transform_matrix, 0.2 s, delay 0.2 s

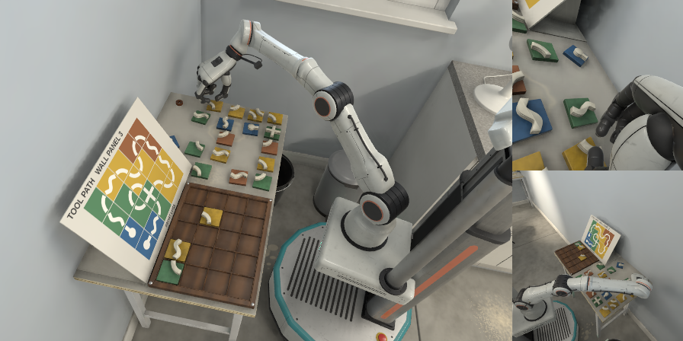R 760 -215 35, 4 4 -100, 64 76 6, 6, tips 24 47 155, 25 88 157, 9 62 105, -14 57 94, -30 55 85. Base. Camera 312 756 930, 14 -62 -77, -93 -35 11
matrix: -0.765 0.643 0.040 0.760 0.644 0.763 0.044 -0.215 -0.002 0.060 -0.998 0.035; gripper: 0.006; thumb: 0.024 0.047 0.155; index: 0.025 0.088 0.157; middle: 0.009 0.062 0.105; ring: -0.014 0.057 0.094; little: -0.030 0.055 0.085
base: 0.000 0.000 0.000

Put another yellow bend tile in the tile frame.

matrix: -0.765 0.643 0.041 0.760 0.644 0.763 0.053 -0.214 0.003 0.067 -0.998 0.025; index: 0.024 0.088 0.157
